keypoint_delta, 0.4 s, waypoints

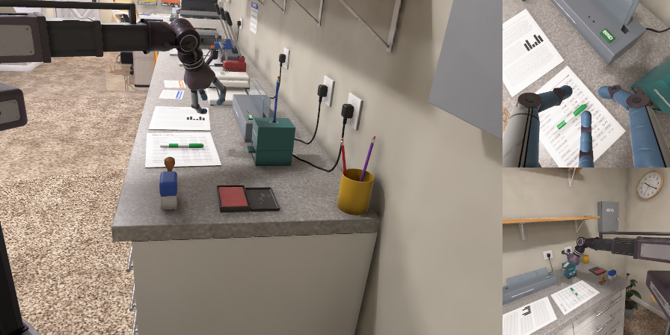R -107 348 1226, 23 84 50, 54 31 -78, 45, tips 0 -33 147, 25 15 147, -26 15 146. Camera 1409, 3 41 91, 100 -6 0

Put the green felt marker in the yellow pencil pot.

R489520523482550411440521414t500506498i493495497m507496498
